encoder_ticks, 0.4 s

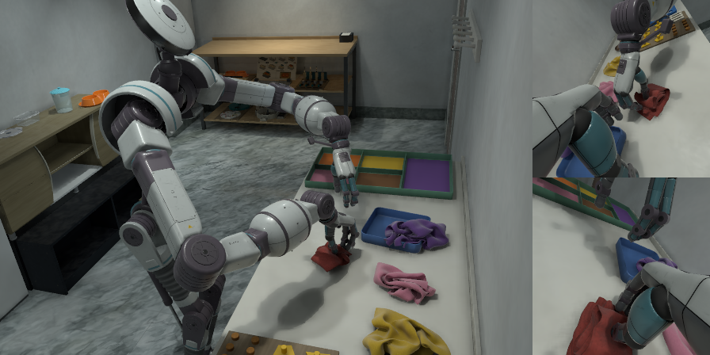R joints 60 45 -67 109 -131 53 -166, 620 -65 42, 0 0 -100, 68 73 0, 24, tips 21 34 153, 30 79 155, 6 79 154. L joints 72 51 -69 111 75 -55 -11, 620 99 151, 1 0 -100, -42 91 0, 89, tips 21 -3 153, 30 -113 155, 5 -113 154. Torso joints 530. Base. Camera 716 -1452 1024, -21 87 -45, 98 20 -7
2726,2556,1281,3289,553,2648,161,24,21,34,153,30,79,155,6,79,154,2867,2627,1259,3314,2903,1422,1925,89,21,-3,153,30,-113,155,5,-113,154,530,0,0,2048

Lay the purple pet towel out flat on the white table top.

2749,2591,1305,3354,567,2697,207,44,21,25,153,30,88,155,6,90,154,2867,2627,1259,3313,2903,1422,1925,90,21,-3,153,30,-112,155,5,-112,154,530,0,0,2048
